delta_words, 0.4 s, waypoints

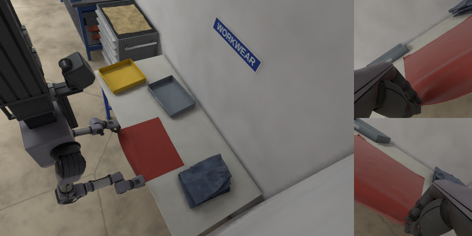R -18 1587 533, 16 96 21, 84 -25 48, 0, tips 14 38 125, 21 48 125, 5 48 126, -11 47 122, -28 48 109. L -235 1587 925, 27 96 3, -85 25 -47, 0, tips 14 -39 125, 21 -50 125, 5 -48 126, -11 -47 122, -28 -48 109. Base. Camera 2415, 13 81 57, 99 -16 0

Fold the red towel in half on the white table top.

R right 11 up 25 away 4 tipaway 2 tipleft 1t503525489i499487494m500493496r500501500l500500500 L right 15 up 27 away 8 tipnear 1 tipright 1t504476490i499513494m500507496r499499500l500500500
